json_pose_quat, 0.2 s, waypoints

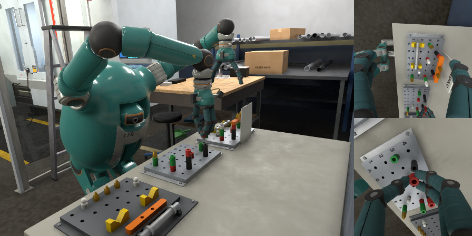R 501 -36 107, 0 -2 -100, 92 -39 1, 7, tips 0 -13 145, 12 11 146, -12 11 147. L 417 334 226, 0 0 -100, 100 -1 0, 126, tips 0 75 145, 12 -74 147, -12 -74 147. Base. Camera 908 -757 390, -56 78 -27, 82 57 -4
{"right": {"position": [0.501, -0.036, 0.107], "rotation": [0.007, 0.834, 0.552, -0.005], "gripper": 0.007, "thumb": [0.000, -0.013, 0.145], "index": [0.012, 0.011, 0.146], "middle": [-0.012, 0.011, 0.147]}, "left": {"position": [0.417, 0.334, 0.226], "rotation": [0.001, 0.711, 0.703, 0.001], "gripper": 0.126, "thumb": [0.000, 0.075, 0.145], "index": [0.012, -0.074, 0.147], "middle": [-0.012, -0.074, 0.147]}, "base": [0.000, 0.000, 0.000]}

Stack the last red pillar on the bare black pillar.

{"right": {"position": [0.504, -0.031, 0.097], "rotation": [0.006, 0.832, 0.555, -0.001], "gripper": 0.000, "thumb": [0.000, -0.005, 0.142], "index": [0.012, 0.006, 0.144], "middle": [-0.012, 0.004, 0.144]}, "left": {"position": [0.417, 0.333, 0.226]}}
